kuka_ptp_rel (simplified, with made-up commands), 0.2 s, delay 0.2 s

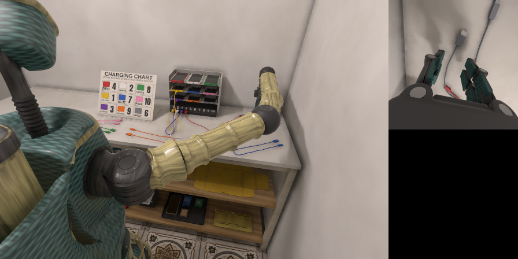R joints 100 55 82 51 94 94 -91, 869 -696 809, 0 0 -100, -100 5 0, 48. Torso joints 406. Base. Camera -329 -453 1392, 84 11 -54, 15 -99 3

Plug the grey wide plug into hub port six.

PTP_REL {A1 0.00, A2 0.02, A3 0.00, A4 -0.04, A5 0.00, A6 0.01, A7 -0.05}
